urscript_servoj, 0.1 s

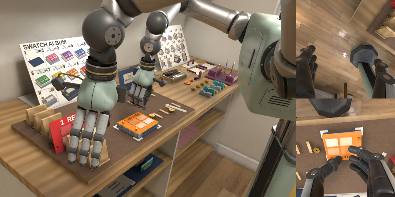R joints 103 22 -106 111 -76 8 116, 460 -66 140, 0 0 -100, 46 89 0, 14, tips 0 -17 145, 23 15 147, 0 15 146, -23 15 147. L joints -25 140 13 107 -54 36 -134, 494 404 269, 0 0 -100, 0 -100 0, 126, tips 0 76 145, 23 -74 147, 0 -74 147, -23 -74 147. Torso joints 734. Base. Camera 355 875 610, 8 -90 -43, -98 -16 14
servoj([1.8021, 0.3787, -1.8450, 1.9320, -1.3225, 0.1313, 2.0167]) # right
rq_move(227) # right
set_thumb([0.000, -0.017, 0.145]) # right
set_index([0.023, 0.015, 0.147]) # right
set_middle([0.000, 0.015, 0.146]) # right
set_ring([-0.023, 0.015, 0.147]) # right
servoj([-0.4352, 2.4504, 0.2219, 1.8688, -0.9410, 0.6236, -2.3308]) # left
rq_move(0) # left
set_thumb([0.000, 0.076, 0.145]) # left
set_index([0.023, -0.074, 0.147]) # left
set_middle([0.000, -0.074, 0.147]) # left
set_ring([-0.023, -0.074, 0.147]) # left
set_torso([0.734])
set_base([0.000, 0.000, 0.0000])

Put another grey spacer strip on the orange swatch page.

rq_move(189) # right
set_thumb([0.000, -0.031, 0.150]) # right
set_index([0.023, 0.032, 0.150]) # right
set_middle([0.000, 0.029, 0.150]) # right
set_ring([-0.023, 0.032, 0.152]) # right
